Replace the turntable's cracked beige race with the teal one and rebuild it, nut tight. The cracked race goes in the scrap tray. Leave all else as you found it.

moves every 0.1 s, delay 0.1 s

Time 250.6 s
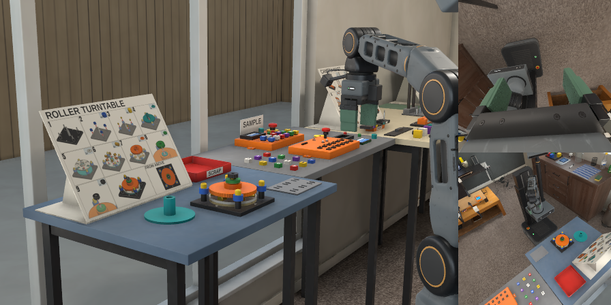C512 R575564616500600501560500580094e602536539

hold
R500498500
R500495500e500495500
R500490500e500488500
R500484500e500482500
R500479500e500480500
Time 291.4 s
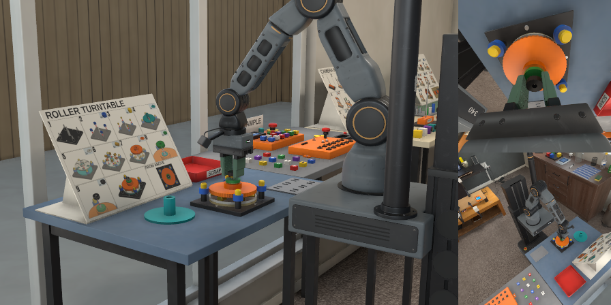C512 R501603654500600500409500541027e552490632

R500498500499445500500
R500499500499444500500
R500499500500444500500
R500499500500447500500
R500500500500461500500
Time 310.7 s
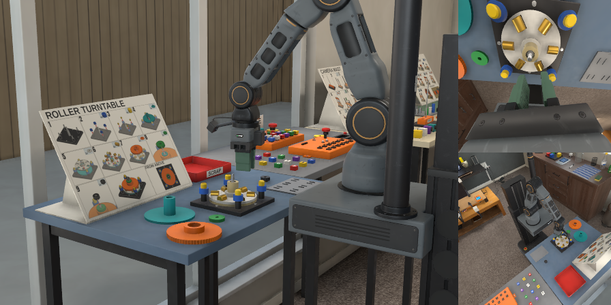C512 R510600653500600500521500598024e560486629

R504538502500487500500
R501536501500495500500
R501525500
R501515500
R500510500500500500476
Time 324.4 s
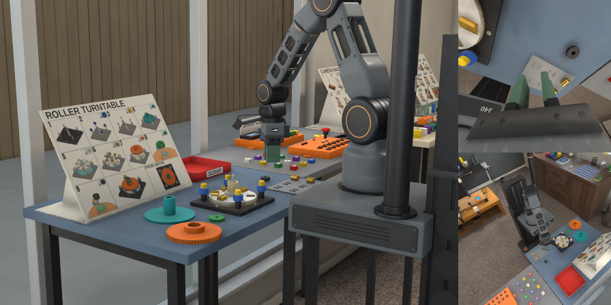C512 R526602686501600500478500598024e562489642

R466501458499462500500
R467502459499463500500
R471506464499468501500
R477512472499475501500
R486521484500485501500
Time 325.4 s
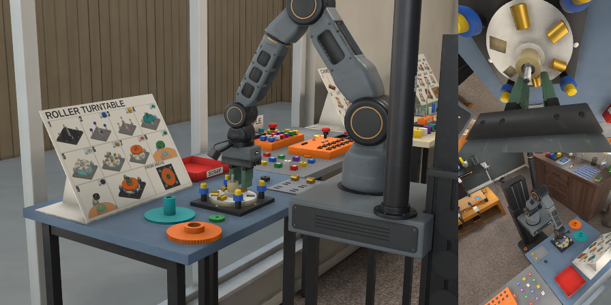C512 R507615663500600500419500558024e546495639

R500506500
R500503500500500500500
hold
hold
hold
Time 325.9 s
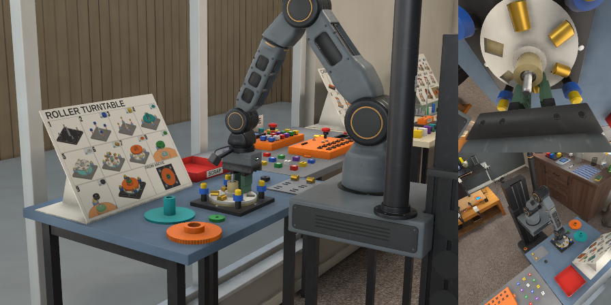C512 R507617663500600500419500558016e546496640

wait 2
R500491500
R500482500
R500473500
R501470502500502500500
R509474507500510500500
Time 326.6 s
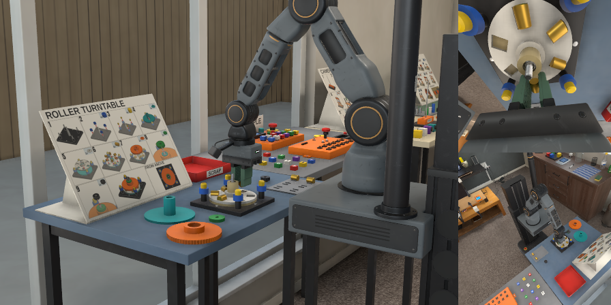C512 R507609663499600500419499558016e552491636

R519481514500519500500
R531490523500531500500
R539496529500540499500
R544499531500544499500
R545500532500545499500
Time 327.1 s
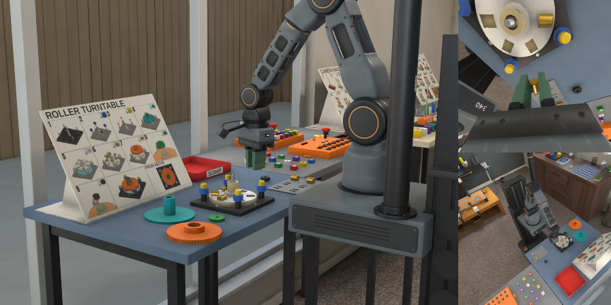C512 R521602673499600500457500590016e563487637

R544500532500545499500
R544501532500545499500
R543505531501544499500
R540512529501540499500
R530524522501530499500
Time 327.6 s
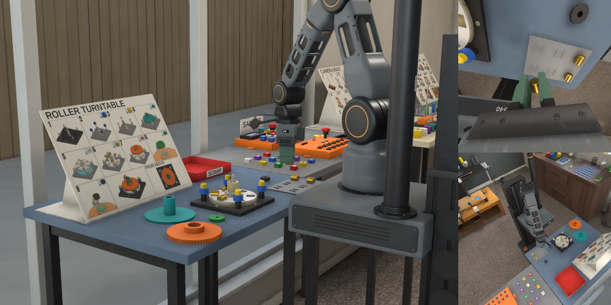C512 R544603689499600500535500594016e570488644

R519534514500520499500
R509535507500510500500
R503530503501504500500
R501520500
R500511499
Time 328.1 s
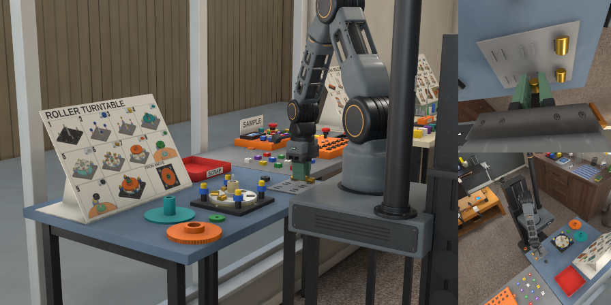C512 R551619695500600500558500581016e567495658

R500504500
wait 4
R500501500500500500513
R500500500
hold
hold
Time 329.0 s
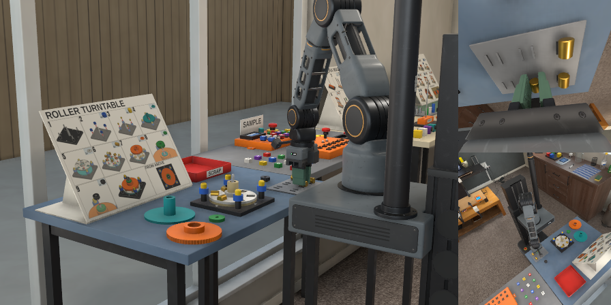C512 R551620694500600501558500581022e567496658

hold
R500498500
R500491500
R499482500
R497468498500502500500
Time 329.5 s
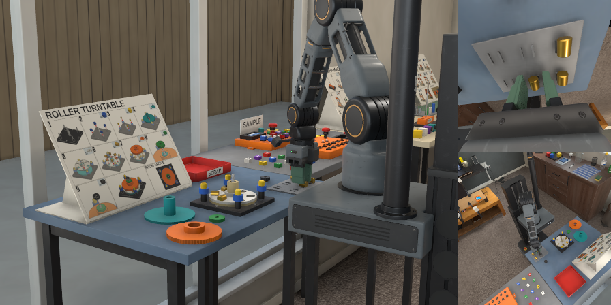C512 R551616694500600501558499581029e568493655

R493457494499505500495
R485458487500512500500
R477467480500519500500
R468481473500526500500
R462491468499530500500
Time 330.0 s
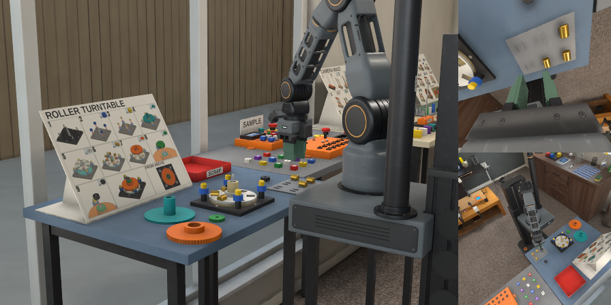C512 R542598686500600501577499563024e571486638

R459498465499532500500
R459500464500533500500
R459501463500534500500
R458501464500534500500
R458501464499534501500
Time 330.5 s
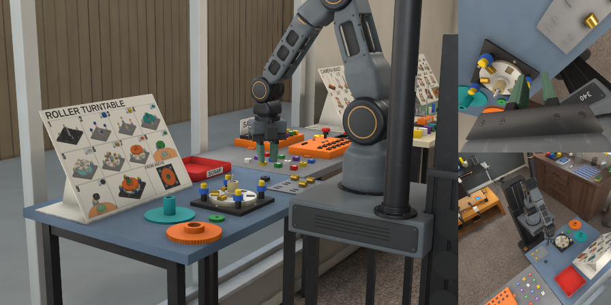C512 R520598668501600501600499509024e565486632

R458500464500533501500
R459501464500533501500
R460503465500533500500
R465510469499529500500
R472518476499522501500
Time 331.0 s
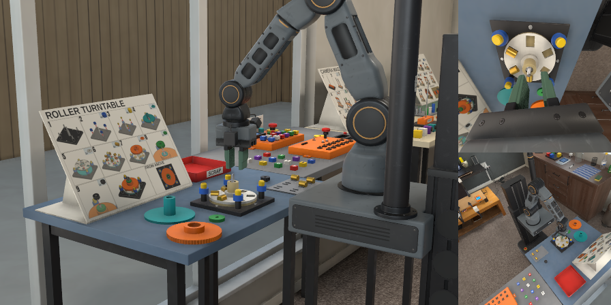C512 R500599650501600500588499453024e554489629

R483530485500514501500
R492537493500507501500
R497533498
R500522500
R501514500
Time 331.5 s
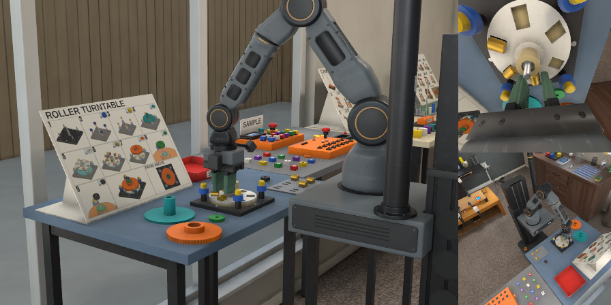C512 R495614646500600500581500442024e542496631

R501510500500500500475
R500506500
R500503500
hold
hold
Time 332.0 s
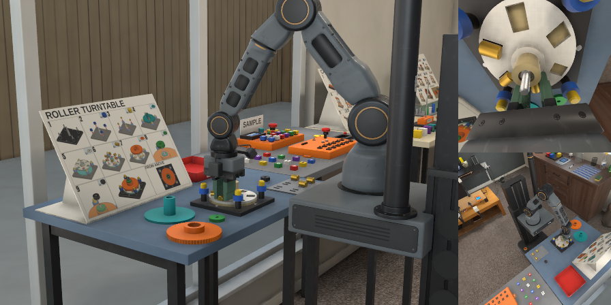C512 R495617646500600500581500442017e540497632

hold
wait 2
R500492500
R499483500
R500472500
R501466501500499500500
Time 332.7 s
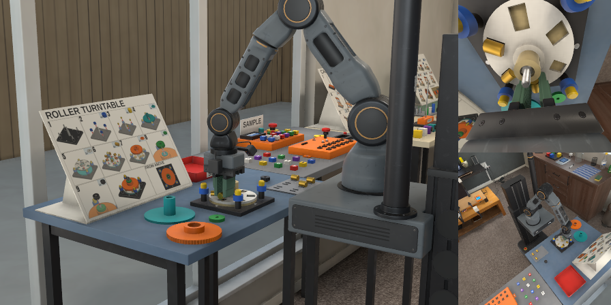C512 R495612646500600500581500442016e544494630

R505466507500494500500
R511471515500488500500
R521482527500479499500
R528491536500472499500
R532497541499468500500
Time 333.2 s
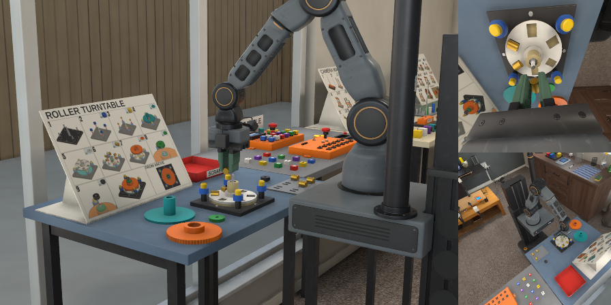C512 R501598654500600500593500462016e556488631

R533499542500467500500
R534500542500466500500
R534500542500466500500
R534500543500466500500
R533501543501466500500
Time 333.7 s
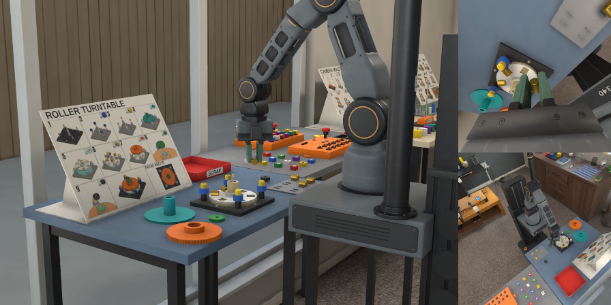C512 R519598676500600499598501521016e563487638

R533501543501466500500
R533503542501467500500
R531510538501470500500
R526520533501474499500
R518534524500481499500
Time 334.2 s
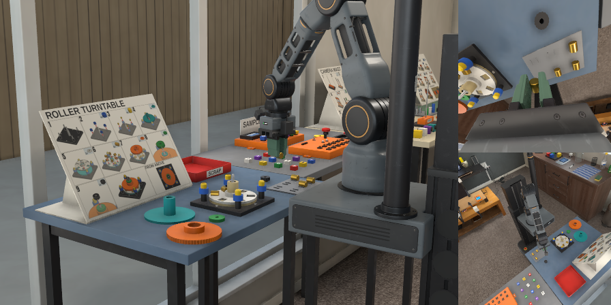C512 R536600697499600500570501571016e566490648

R511543515500488500500
R505541507501494500500
R502531502
R500519500
R500511500
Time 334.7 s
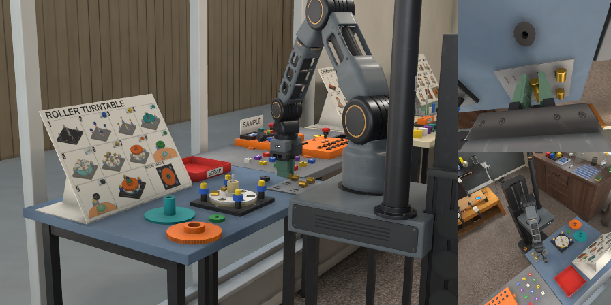C512 R540618702500600500558500582016e562499661

R500505500
hold
hold
hold
hold
R500501500500500500513
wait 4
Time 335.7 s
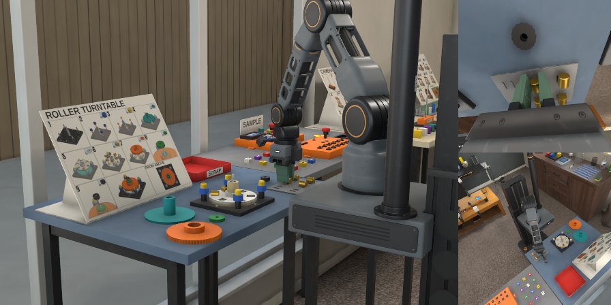C512 R540620702500600501558499582020e561499661

R500498500
R500491500
R499481499
R495469496500502500500
R489461491500504500495
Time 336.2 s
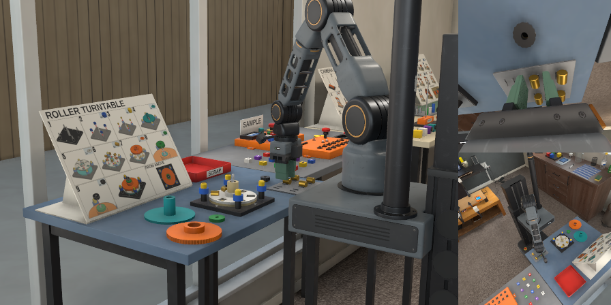C512 R540615702500600501558499581029e563495656

R479465481499507500500
R469477472499510500500
R462489467500513500500
R459497464500514500500
R459500463500515500500
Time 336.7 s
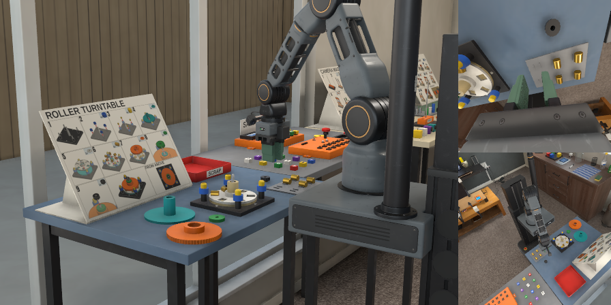C512 R526601689500600501571499570024e561490644

R458501463499515500500
R458501463499515500500
R458502463500514501500
R462506466500513501500
R468511471500511500500
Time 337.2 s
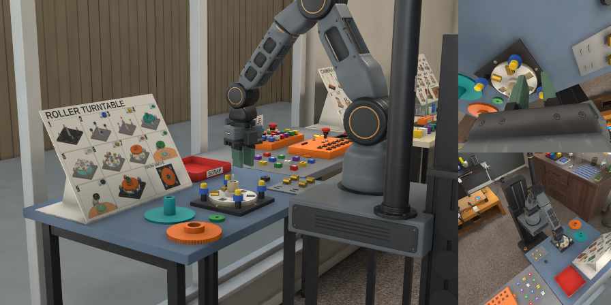C512 R504602670500600501587499549024e552492637

R480520482499507500500
R491527492
R497526498500501501500
R499521499
R500515499
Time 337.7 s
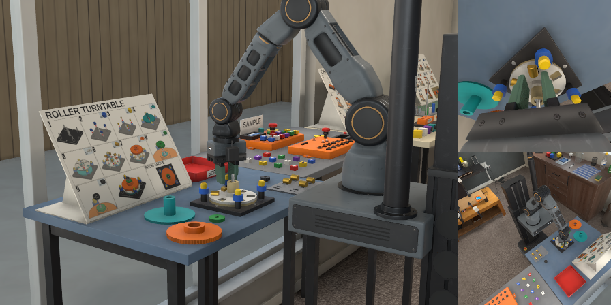C512 R496613664500600500591499541024e542498639

R501511500500500500475
R500506501
R500503500
hold
hold
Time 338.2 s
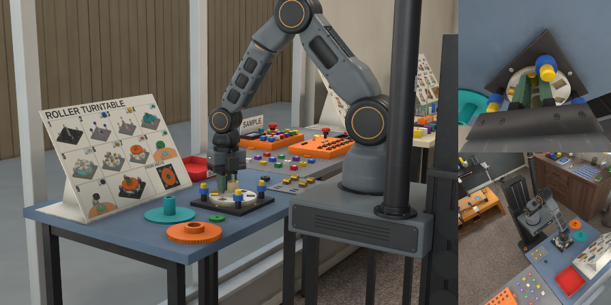C512 R496617664500600501591500541017e541499640

hold
hold
R500492500
R500483500
R500474501
R502470501
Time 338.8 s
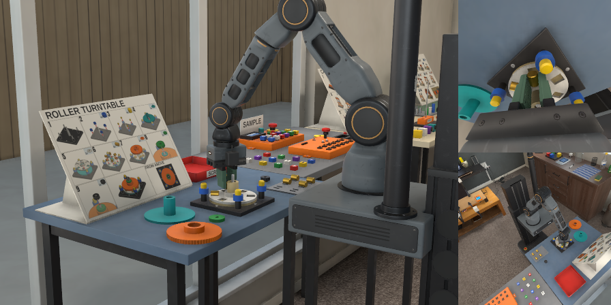C512 R496611664500600501591500541016e544496638

R510473504500497500500
R521481508500493500500
R535490514499489500500
R545495517499487500500
R550498519500486500500
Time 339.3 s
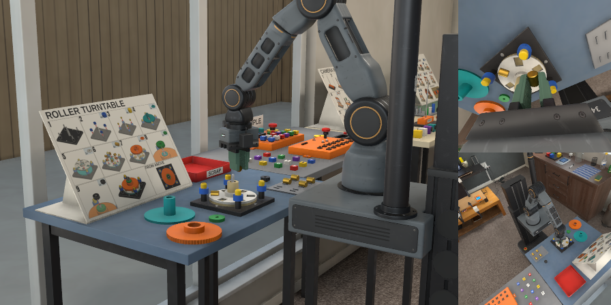C512 R510602669499600500584501554016e557489637

R550499519501485499500
R550500519500485499500
R550501518500485500500
R548506518500485500500
R545513517501486499500
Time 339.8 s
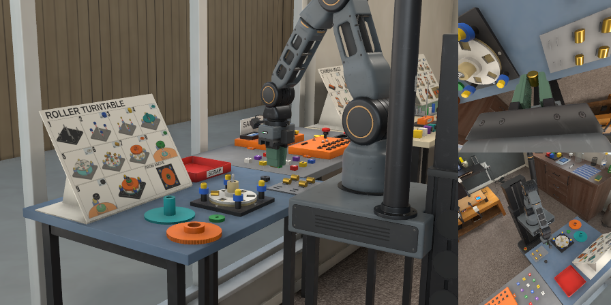C512 R536602678499600500567501575016e568486638

R534525513500490499500
R523534508500493499500
R511534504
R504528501
R500518500
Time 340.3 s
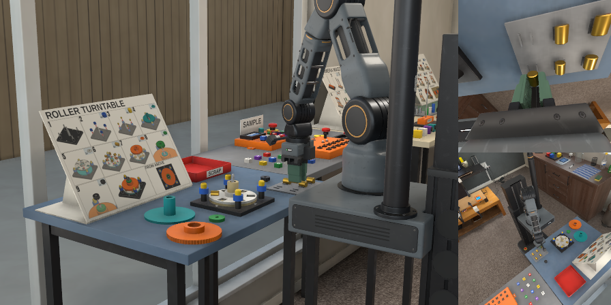C512 R547617682500600500558500581016e565492650

R500510500
R500504500
hold
R500501500
hold
hold
R500500500500500500513
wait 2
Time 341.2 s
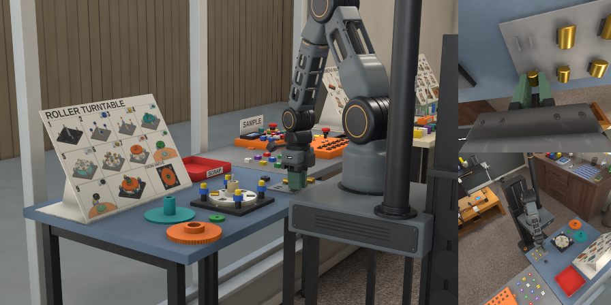C512 R547620682500600500558500582016e564493652

hold
hold
R500498500
R500491500
R499482500
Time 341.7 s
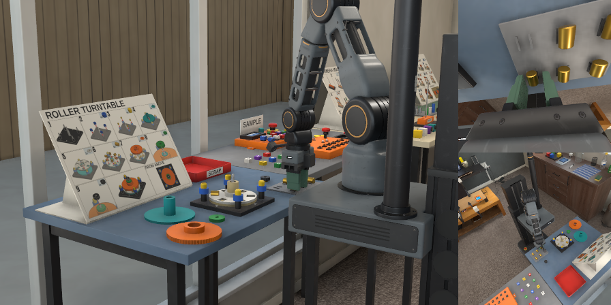C512 R547619682500600500558500581029e565492651

R496468499500499500500
R492458496500498500495
R482459491500495500500
R472467487500492500500
R461480483500490500500
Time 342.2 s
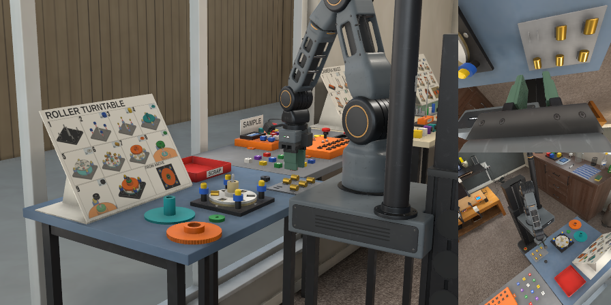C512 R542601679500600501554499584029e571485635

R455491479499488500500
R452498476499487500500
R451501476499487501500
R450501476500487501500
R450501476500487500500
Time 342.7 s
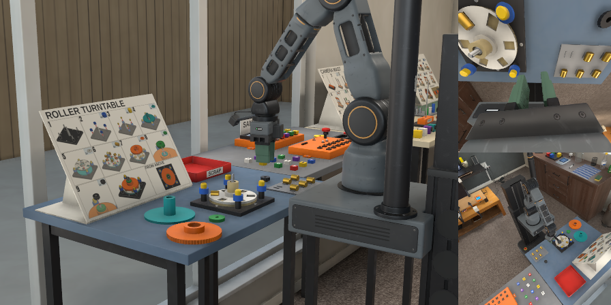C512 R518598668500600500534500594024e562487633

R451501476499487500500
R452504477499487501500
R459511480500489501500
R467519484500491501500
R480530490499494501500
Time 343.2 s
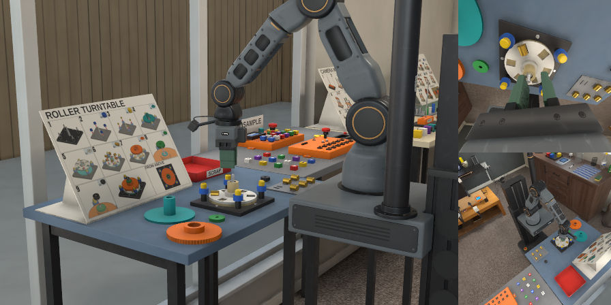C512 R494600657500600501514499599024e548492633

R491537495
R498532499500499500500
R500522500
R500514500
R500510500500500501475
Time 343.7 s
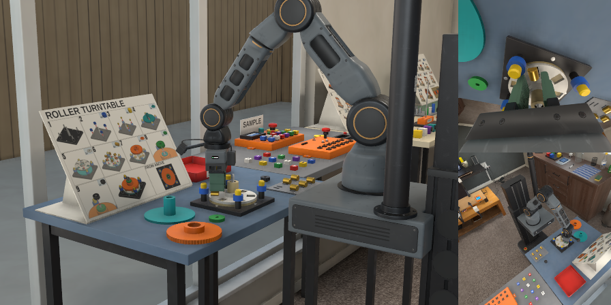C512 R491615655500600500509500600024e539499636

R500506500
hold
hold
R500500500
hold
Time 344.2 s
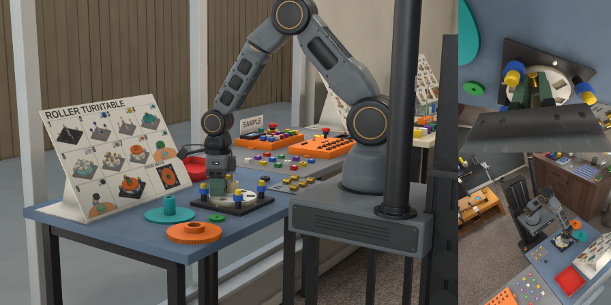C512 R490617655499600500509500600017e538500636

hold
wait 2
R500491500
R500481500
R500470500
R502464502500501499500
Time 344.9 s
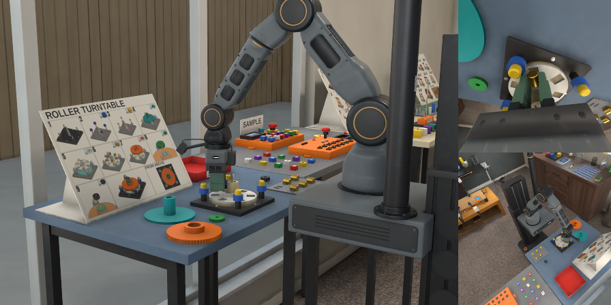C512 R490610655499600500509500600016e542496634

R510465508500504499500
R520472516500507500500
R532484525500510500500
R540493531500513500500
R544499534500515500500
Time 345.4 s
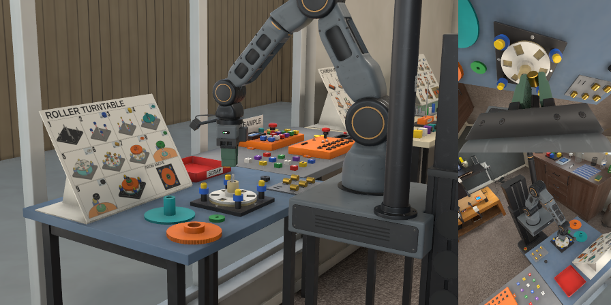C512 R503598665499600500524500597016e555489634

R545500535500515499500
R545500535500515499500
R545501535500515499500
R543507533501514500500
R539516530501513500500
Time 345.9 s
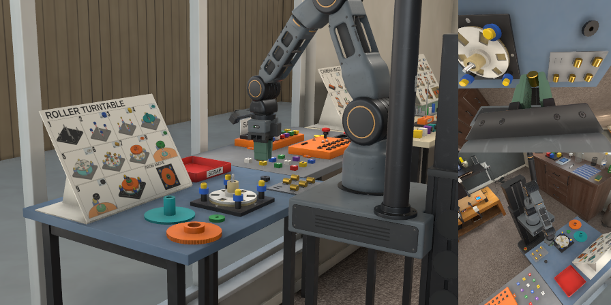C512 R526599683499600500549501587016e565487639

R530531523501510499500
R520543515500506499500
R509543507500503499500
R503535503
R500522500
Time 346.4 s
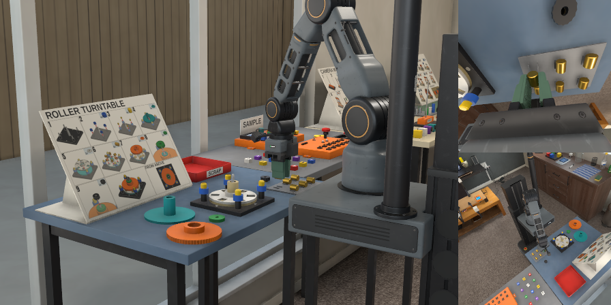C512 R536617690500600500558500582016e560495654

R500512500
R500505500
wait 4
R500500500500500500513
hold
R500499500
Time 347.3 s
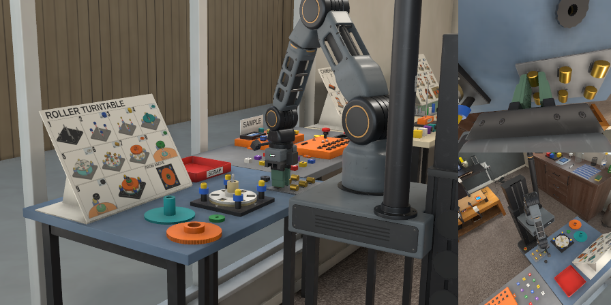C512 R536620690500600500558500582016e558497656

hold
hold
R500499500
R500491500
R500481500
